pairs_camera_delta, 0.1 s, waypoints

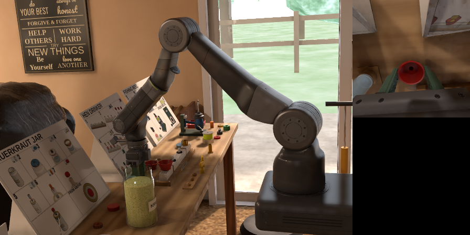R -130 222 1636, 7 97 23, 25 -24 94, 54. Base. Camera 1409, -7 -97 -23

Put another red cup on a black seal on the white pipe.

position x=+2 y=-44 z=-4 rotation rx=+0.2 ry=-0.1 rz=+0.3 grip=-6 | base forward=+0 left=+0 turn_left=+0.1
